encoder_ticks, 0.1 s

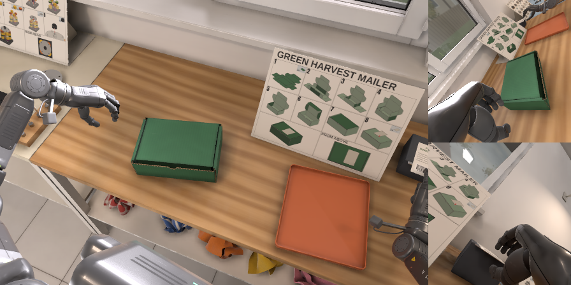R joints 47 64 -82 70 -67 -53 156, 591 -552 840, 84 -27 -47, 45 -14 88, 30, tips 15 24 124, 21 70 125, 4 70 125, -13 70 122, -27 72 109. L joints 63 56 -42 73 99 -76 -48, 555 358 948, 6 -9 -99, -56 82 -10, 36, tips 15 -22 124, 21 -72 125, 4 -72 126, -12 -72 122, -27 -75 109. Torso joints 269. Base. Camera 21 -95 1728, 55 14 -83, 20 -98 -3
2581,2778,1119,2846,1289,1449,3818,30,15,24,124,21,70,125,4,70,125,-13,70,122,-27,72,109,2760,2685,1575,2883,3171,1186,1501,36,15,-22,124,21,-72,125,4,-72,126,-12,-72,122,-27,-75,109,269,0,0,2048

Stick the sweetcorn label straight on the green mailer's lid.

2596,2743,1126,2783,1274,1472,3836,30,15,24,124,21,70,125,4,69,125,-13,69,122,-27,72,109,2759,2686,1575,2884,3172,1186,1502,36,15,-21,124,21,-72,125,4,-73,126,-12,-72,122,-27,-75,109,269,0,0,2048
